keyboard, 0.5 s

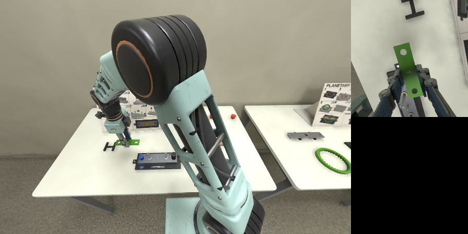R -249 531 352, -1 100 0, -3 0 100, 31. Base. Camera 675, 0 71 70, 100 0 0

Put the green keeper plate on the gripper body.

> d87 r4 s25 x31
